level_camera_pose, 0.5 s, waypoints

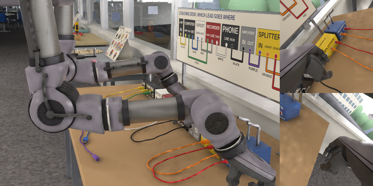R 230 417 664, -6 100 0, 99 6 14, 29, tips 15 25 125, 22 69 126, 5 69 125, -11 40 66, -27 38 60. L 146 406 1137, -8 100 0, -98 -8 18, 30, tips 15 -24 124, 22 -69 125, 5 -69 126, -11 -40 66, -27 -38 60. Base. Camera 1291, 0 26 97, 100 0 0
R557604416494600500599506514029t500500500i500500500m500500500r500500500l500500500 L536601534492600500402492518030t500500500i500500500m500500500r500500500l500500500 B500500500

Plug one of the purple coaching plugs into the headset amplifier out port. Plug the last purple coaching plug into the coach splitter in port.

R558605415497600500600503506029l500500499 L536602536492600501401492513029
